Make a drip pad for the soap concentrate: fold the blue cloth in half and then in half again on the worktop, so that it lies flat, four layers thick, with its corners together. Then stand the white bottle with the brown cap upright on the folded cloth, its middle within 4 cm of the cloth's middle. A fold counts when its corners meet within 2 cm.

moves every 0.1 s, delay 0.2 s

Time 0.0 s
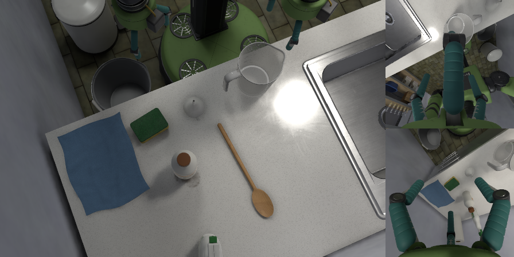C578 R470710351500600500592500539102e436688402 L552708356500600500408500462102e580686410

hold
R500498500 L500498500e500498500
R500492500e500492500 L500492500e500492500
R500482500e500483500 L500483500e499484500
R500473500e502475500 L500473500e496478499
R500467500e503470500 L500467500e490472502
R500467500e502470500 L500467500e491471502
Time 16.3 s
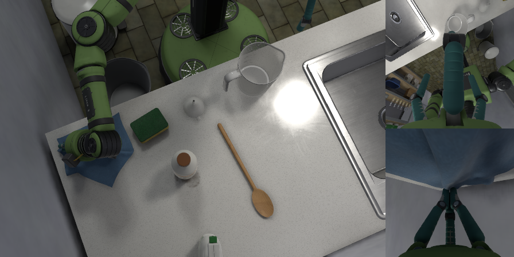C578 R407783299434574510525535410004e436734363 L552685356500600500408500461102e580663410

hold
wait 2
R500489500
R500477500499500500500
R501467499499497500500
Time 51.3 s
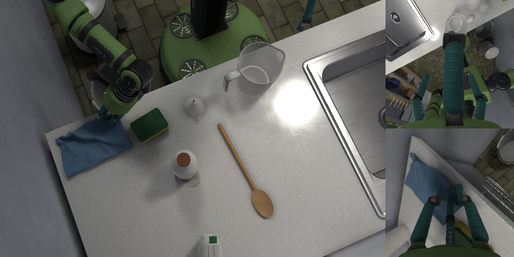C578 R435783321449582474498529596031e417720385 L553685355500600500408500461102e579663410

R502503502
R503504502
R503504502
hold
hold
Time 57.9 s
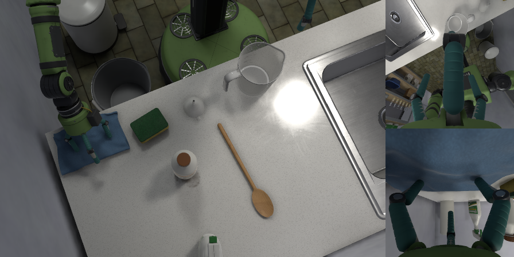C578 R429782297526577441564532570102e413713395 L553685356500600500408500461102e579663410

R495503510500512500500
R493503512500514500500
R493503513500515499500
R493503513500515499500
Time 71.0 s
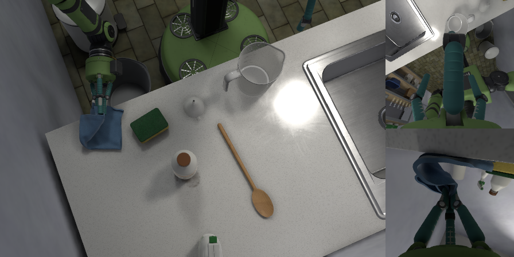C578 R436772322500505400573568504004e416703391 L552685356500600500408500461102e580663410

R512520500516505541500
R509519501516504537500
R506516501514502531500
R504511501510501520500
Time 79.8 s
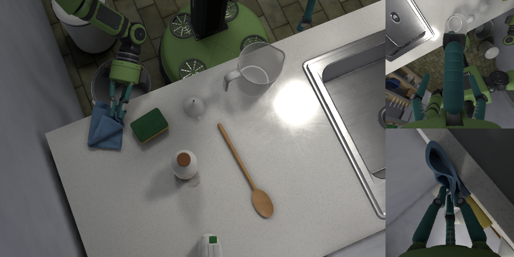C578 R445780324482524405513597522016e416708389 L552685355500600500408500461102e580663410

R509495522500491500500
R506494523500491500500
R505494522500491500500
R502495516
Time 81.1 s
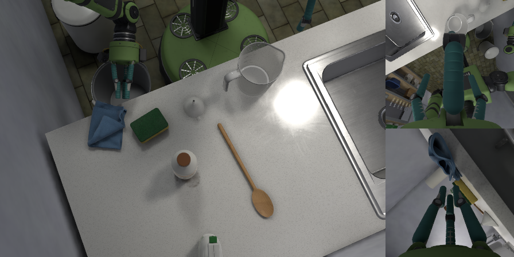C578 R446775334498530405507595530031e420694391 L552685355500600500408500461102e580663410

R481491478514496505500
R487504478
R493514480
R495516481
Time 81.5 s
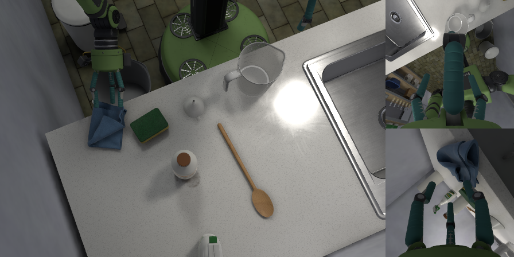C578 R440771326501546411500589546063e427678393 L553685356500600500408500461102e579663410

R497512483
R498507485500500500500
R499503486
R499501486
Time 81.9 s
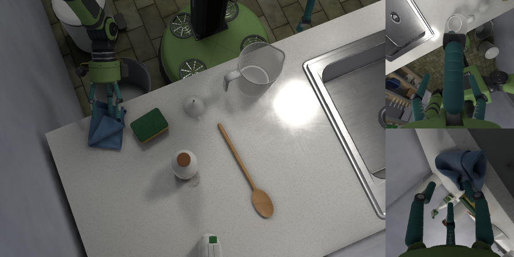C578 R438776320501547412500588547063e426683390 L552685355500600500408500461102e579663410

R498500485
R498499484
R498498483
R499497484
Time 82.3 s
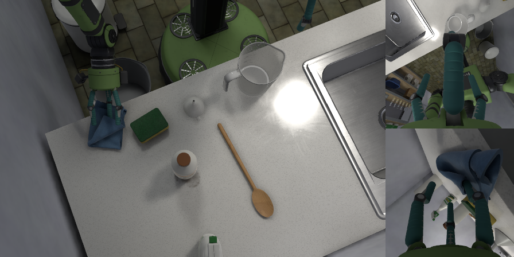C578 R438776316501547412500588547063e425684389 L552685355500600500408500461102e579663410

R499498488
R500499494
hold
hold
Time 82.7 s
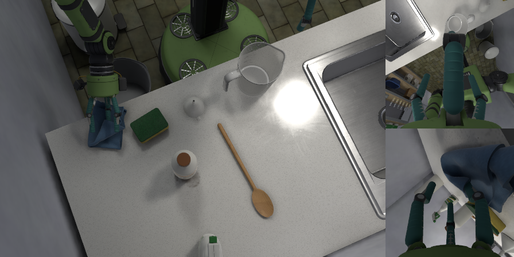C578 R437775311501547412500588547063e425685388 L553685355500600500408500461102e579663410

hold
R500495496
R501490491
R503487486
R505487483
R508490480
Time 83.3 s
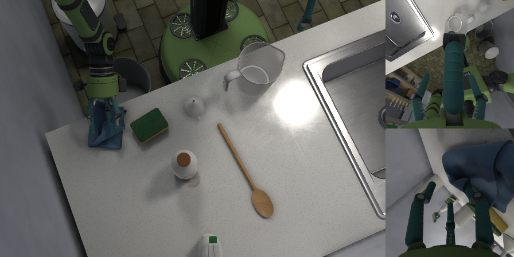C578 R438773310501547412500588547063e426683388 L552685356500600500408500461102e579663410

R509493478
R510497476
R512501476
R513503476
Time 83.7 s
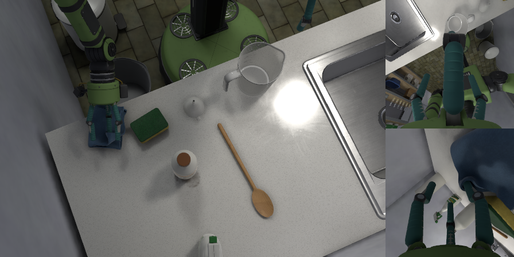C578 R440770303501547412500588547063e428683386 L552685356500600500408500461102e579663410

R513503477e502511486
R513500476
R513495477e510501485
R511487481e518489486
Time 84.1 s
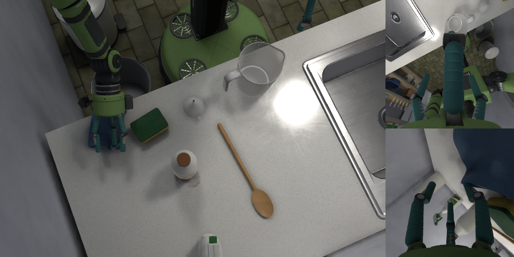C578 R444771296501547412500588547063e429686381 L552685355500600500408500461102e580663410

R508480487e522479491
R505482493
R503488497
hold
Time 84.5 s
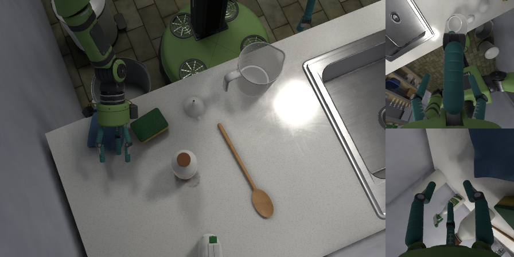C578 R447766289501547412500588547063e435681377 L553685355500600500408500461102e579663410

hold
hold
hold
R498502511508500492532e499491510
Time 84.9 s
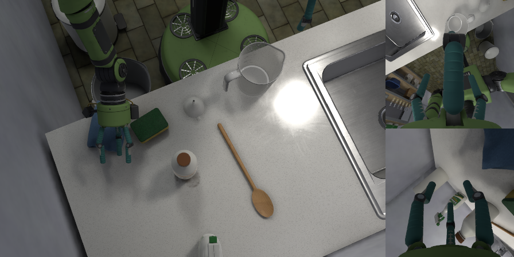C578 R448765289501547412500588547063e436680377 L552685356500600500408500461102e579664410

R495503522516500483500e493487522
R491505530522500478500e484490533
R490505532522500477500e472502541
R489507532522501478500
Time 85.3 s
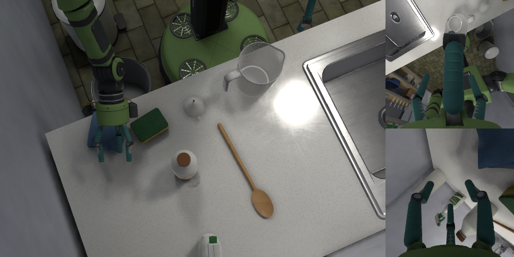C578 R447765293507555416508583555090e434677383 L553686355500600500408500461102e579663410

R489509531522501479500
R491513530522501478500
R493515530522500478500
R496515528520499479500
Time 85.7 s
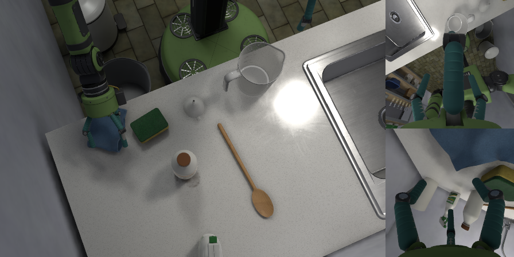C578 R443767303521570432527563573095e421686398 L553685356500600500408500461102e579664410

R497513525518499481500
R499509517513499486500
R500505510
hold
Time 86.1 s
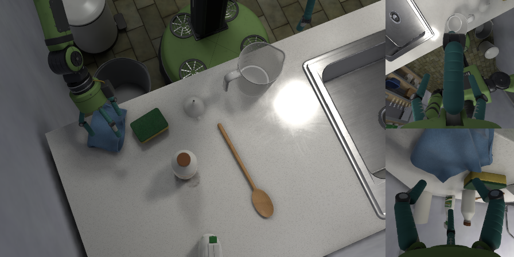C578 R441772312538576448539538584095e414697404 L552685356500600500408500461102e579664410

R500500501
hold
hold
hold
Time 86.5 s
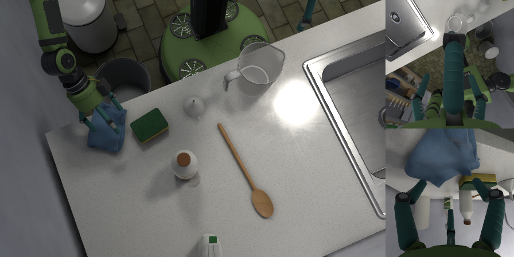C578 R441773314542577451540532586095e414698404 L553685356500600500408500461102e579664410

R496502497501510500464e501496501
R491504495501521500500e505486498
R486506493502531501500e512472491
R484506492502534501500e520463481
R487507493502530501500
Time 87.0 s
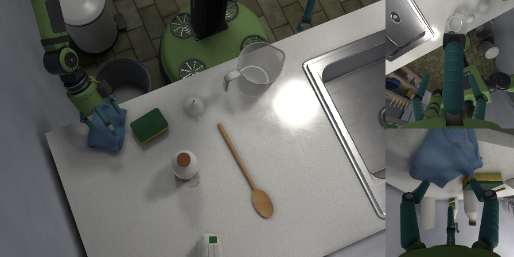C578 R439774312533578446554531578062e415694403 L552685356500600500408500461102e580663410

R491508494501524500500
R495512496501515500500
R497515498500509500500
R498516500
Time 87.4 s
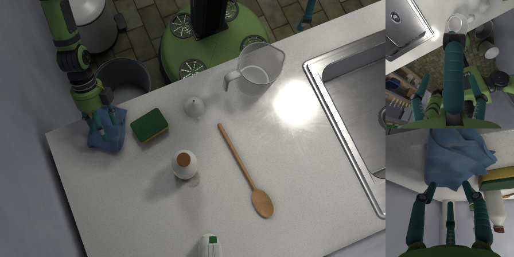C578 R435777310514579440575531558059e423683395 L553685355500600500408500461102e579663410

R499513500
R499509501500500500500
R500504500
hold
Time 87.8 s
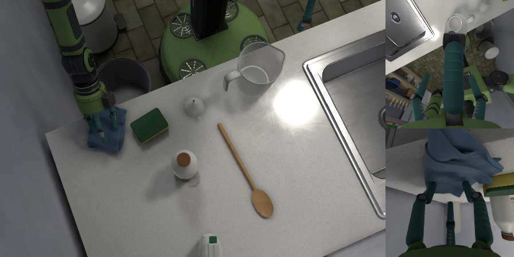C578 R435781310513579440576531557059e424684391 L552685356500600500408500461102e579663410

R500500500
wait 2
R500501500
R500502500
hold
R500503500
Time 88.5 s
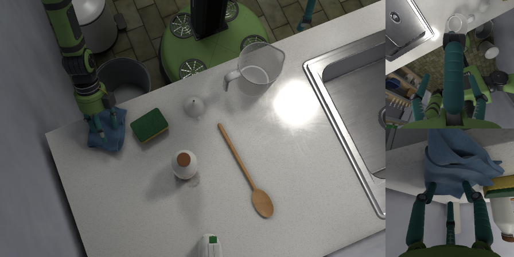C578 R435782310513579440576531557059e424684391 L552685356500600500408500461102e579663410

hold
hold
hold
R499502497500497500500
R497503491500493500500
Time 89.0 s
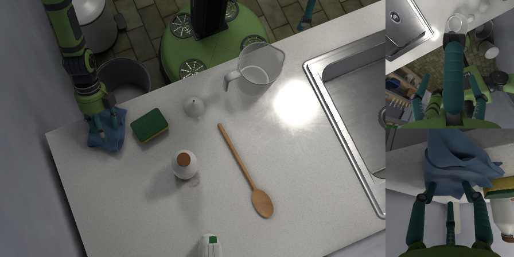C578 R435782310513579440576531557059e424685391 L553685356500600500408500461102e579663410

R496503486500489500500
R495503482501486500500
R495503481501485500500
R495503480501484500500
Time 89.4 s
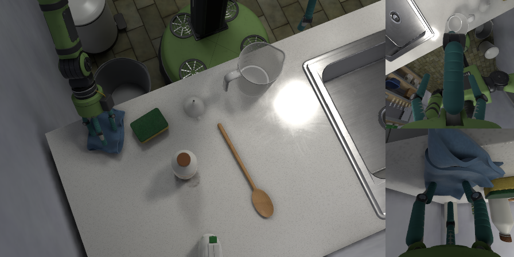C578 R434782307519579441571531564059e419693394 L553685356500600500408500461102e580663410

R495504481500484500500
R495504481500484500500
R495504481500485500500
R495504481500485500500
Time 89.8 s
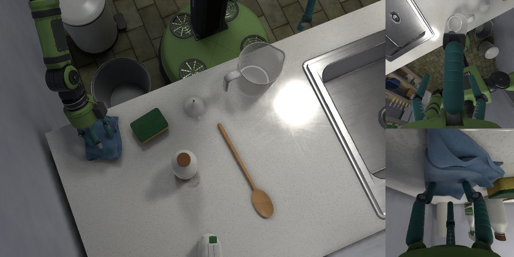C578 R432782301528579446559530575059e415705394 L553685356500600500408500461102e580663410

R496504484500488500500
R498504489500492500500
hold
hold
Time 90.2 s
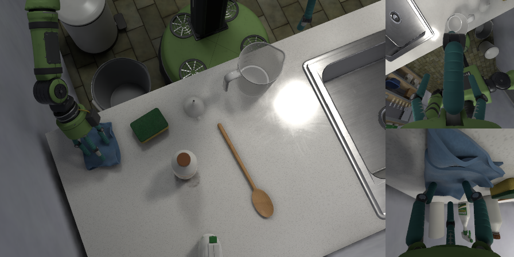C578 R431782296536579450548530582059e415713390 L553685356500600500408500461102e580663410

hold
hold
R500491499
R500481501498499501500
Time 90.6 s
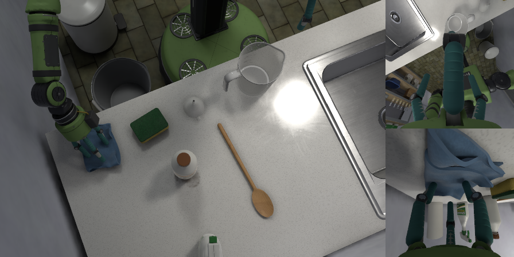C578 R431782296536579450547530583059e415714389 L553685356500600500408500461102e580663410

R501473507492497506500
R503472516485494511500
R505476528476491517500
R507482537470489521500
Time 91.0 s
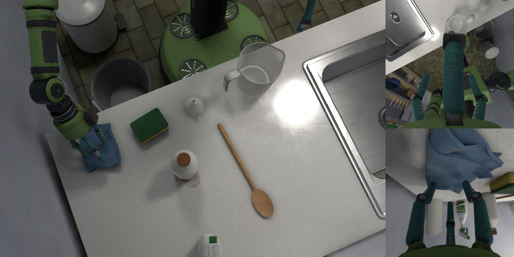C578 R431776297534577446543538582059e414708394 L552686355500600500408500461102e579663410

R507492541466487523500
R507502542465487524500
R507510540466487523500
R507514536469488522500e491543556
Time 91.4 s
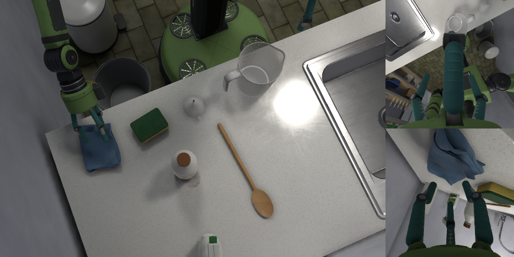C578 R433772311524559423515576563059e412700411 L553685356500600500408500461102e579663410

R508514530474490518500e495543544
R509512523480492514500e499536531
R507508515488495508500
hold
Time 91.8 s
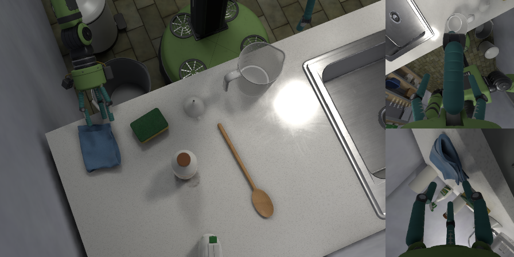C578 R435776320523539411493592539059e410713427 L552685356500600500408500461102e580663410

hold
hold
R500501500
hold
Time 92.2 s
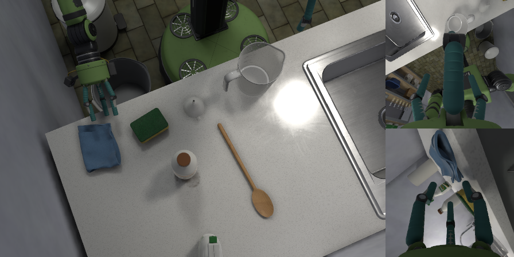C578 R436776322523537410490593536059e410716430 L552685356500600500408500461102e579664410

R501500499500500500464
R503499498
R507499494500500499500
R511501489
R512503484
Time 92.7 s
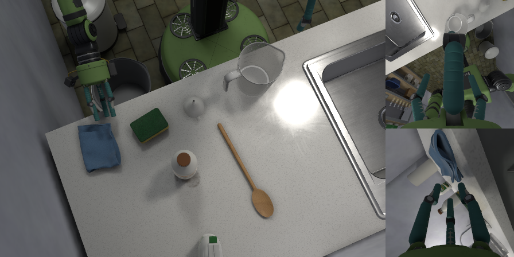C578 R437776321524537410490593536022e410715429 L552685356500600500408500461102e579664410

R510506484
R507507485
R505506487
R503506489
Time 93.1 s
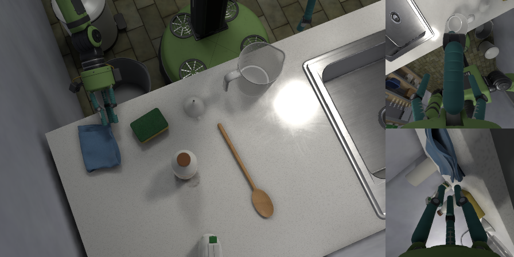C578 R440778316524537410491593536023e409714421 L553685355500600500408500461102e579664410

R501505490
R499505491
R496503493
R494502495
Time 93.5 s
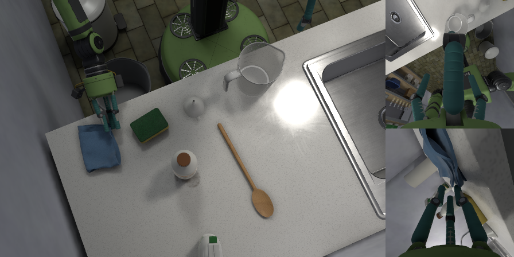C578 R441779313524537410491593536023e409715416 L553685356500600500408500461102e579664410

R493501497
R494500498e499504504
Re500504502
hold
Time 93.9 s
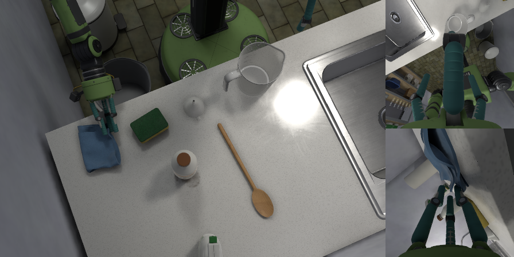C578 R439780311524537410491593536023e409716416 L552685356500600500408500461102e579664410

hold
hold
hold
R500502500500500501477
R500504501
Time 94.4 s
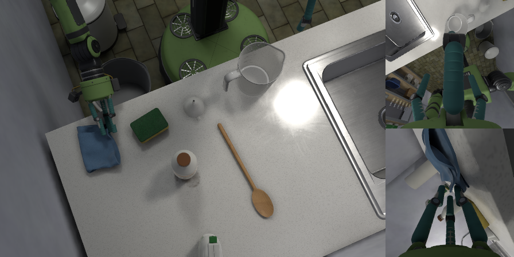C578 R438780311524537410491593536023e409717416 L552685355500600500408500461102e579664410

R500506501
R499506501
hold
R500502500
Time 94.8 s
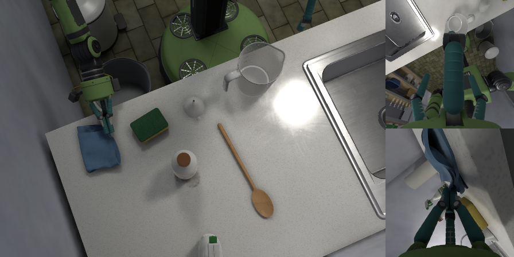C578 R438781311523537410490593536003e409717415 L553685356500600500408500461102e579664410

hold
hold
hold
hold
hold
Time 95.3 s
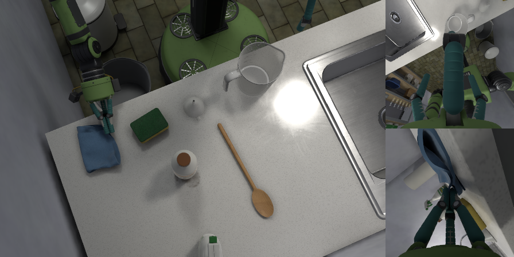C578 R438782312523537410490593536003e409717415 L552685356500600500408500461102e579664410

hold
R499498501498497509500
R499496501496493518500
R499494502494490525500e500491501
R499494502493489528500e500491502
R498495503492488528500
R497497503492488528500
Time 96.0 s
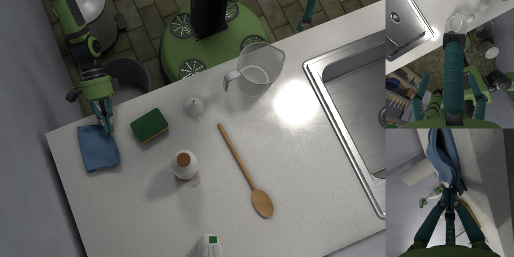C578 R438780312523538410467590529003e409714415 L553685355500600500408500461102e580663410

R497499504493488528500
R497500504493488529500
R498502504493488529500
R498504504493488528500
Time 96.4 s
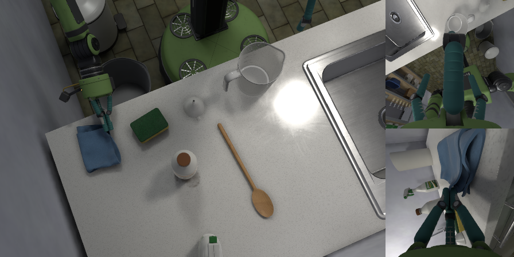C578 R437780313523538410437576516003e410712415 L552685355500600500408500461102e580663410

R499506504493489527500
R499506503494490525500e501499495
R500505502495493517500e500501498
hold
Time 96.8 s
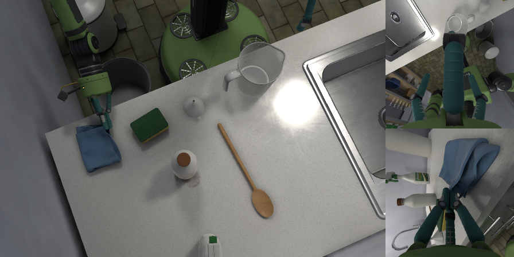C578 R437781314523538410418557503003e410710413 L553685356500600500408500461102e580663410

R500501501499498503500
hold
hold
hold
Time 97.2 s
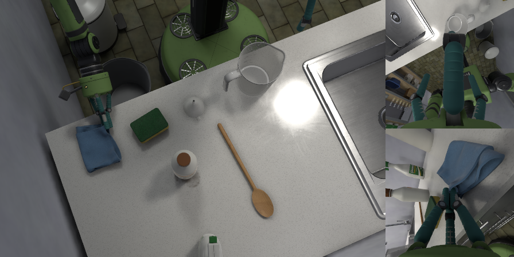C578 R437782315523537410412547497003e410711413 L552685356500600500408500461102e580663410

hold
hold
hold
hold
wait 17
